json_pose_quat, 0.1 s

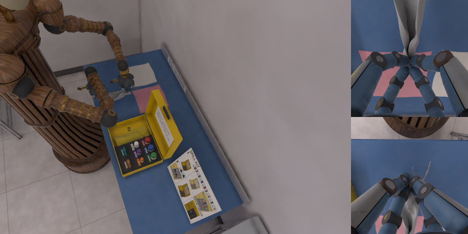R 279 96 967, -1 -2 -100, 29 96 -2, 6, tips 0 -10 183, 9 1 183, 0 15 181, -11 0 184. L 492 206 962, 6 2 -100, -95 30 -5, 9, tips 0 16 177, 15 0 177, -1 -12 176, -11 -1 175. Base. Camera 793 -830 2392, 6 50 -86, 99 7 11
{"right": {"position": [0.279, 0.096, 0.967], "rotation": [0.005, -0.149, -0.989, 0.009], "gripper": 0.006, "thumb": [0.000, -0.010, 0.183], "index": [0.009, 0.001, 0.183], "middle": [0.000, 0.015, 0.181], "ring": [-0.011, 0.000, 0.184]}, "left": {"position": [0.492, 0.206, 0.962], "rotation": [0.029, -0.590, 0.807, -0.007], "gripper": 0.009, "thumb": [0.000, 0.016, 0.177], "index": [0.015, 0.000, 0.177], "middle": [-0.001, -0.012, 0.176], "ring": [-0.011, -0.001, 0.175]}, "base": [0.000, 0.000, 0.000]}

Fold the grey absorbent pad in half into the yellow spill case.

{"right": {"position": [0.275, 0.103, 0.966], "rotation": [0.005, -0.149, -0.989, 0.007], "gripper": 0.000, "thumb": [0.000, 0.004, 0.175], "index": [-0.007, 0.000, 0.175], "middle": [0.000, 0.001, 0.173], "ring": [0.008, 0.000, 0.175]}, "left": {"position": [0.487, 0.212, 0.961], "rotation": [0.026, -0.590, 0.807, -0.004], "gripper": 0.000, "thumb": [0.000, 0.014, 0.176], "index": [0.009, 0.000, 0.174], "middle": [0.000, -0.009, 0.174], "ring": [-0.009, 0.000, 0.174]}}
